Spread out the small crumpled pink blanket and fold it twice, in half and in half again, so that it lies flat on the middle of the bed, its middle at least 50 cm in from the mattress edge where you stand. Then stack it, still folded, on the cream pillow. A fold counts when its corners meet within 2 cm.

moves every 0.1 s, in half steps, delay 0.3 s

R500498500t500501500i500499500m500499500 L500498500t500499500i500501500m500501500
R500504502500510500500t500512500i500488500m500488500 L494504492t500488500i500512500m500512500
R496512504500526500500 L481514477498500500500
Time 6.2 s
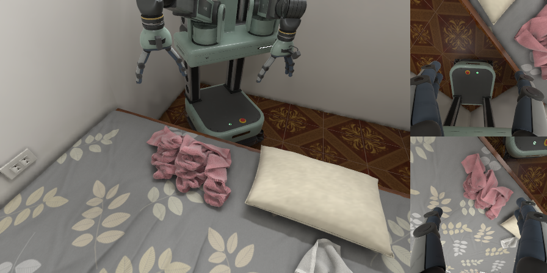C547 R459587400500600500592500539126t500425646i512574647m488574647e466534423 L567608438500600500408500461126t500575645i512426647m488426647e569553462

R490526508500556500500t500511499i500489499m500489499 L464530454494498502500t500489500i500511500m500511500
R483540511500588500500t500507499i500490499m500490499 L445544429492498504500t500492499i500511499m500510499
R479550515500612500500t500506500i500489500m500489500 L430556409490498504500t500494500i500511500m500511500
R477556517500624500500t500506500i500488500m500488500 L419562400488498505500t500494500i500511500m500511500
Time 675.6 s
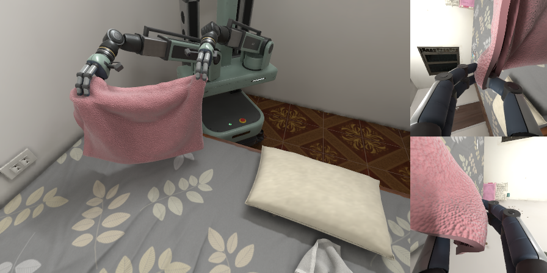C547 R400596386483531406494405470008t500483646i512508648m488509649e427586459 L492595410486530406504595529000t500508646i512492647m488494647e515587486

hold
hold
hold
hold
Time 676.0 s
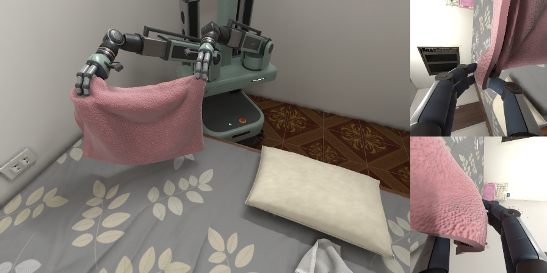C547 R400596386483531406494405470008t500483646i512508648m488509649e427586459 L492595410486530406504595529000t500508646i512492647m488494647e515587486

hold
hold
hold
hold
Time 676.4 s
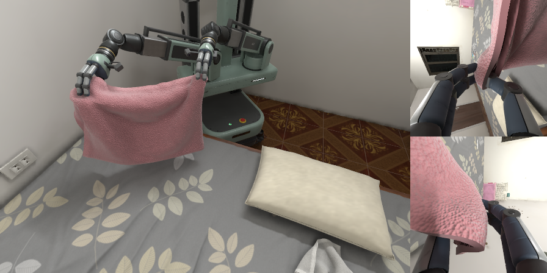C547 R400596386483531406494405470008t500483646i512508648m488509649e427586459 L492595410486530406504595529000t500508646i512492647m488494647e515587486

hold
hold
hold
hold
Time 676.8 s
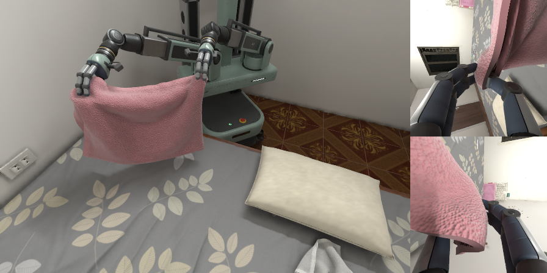C547 R400596386483531406494405470008t500483646i512508648m488509649e427586459 L492595410486530406504595529000t500508646i512492647m488494647e515587486

hold
R494510498498504502500 L504512502
R488524497498506502500 L504524502
R488524497500506500500 L502524500
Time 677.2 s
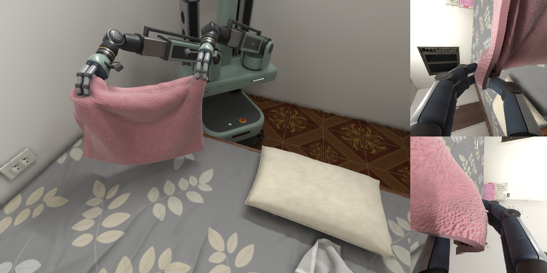C547 R400596386483531406494405470008t500483646i512508648m488509649e427586459 L492595410486530406504595529000t500508646i512492647m488494647e515587486

R495514476496504500500 L505514480498500500500
R514516369480502505500 L518518371480500503500
R530524248462500508500 L534526250462500506500
R541530180460500508500 L543532180460500506500
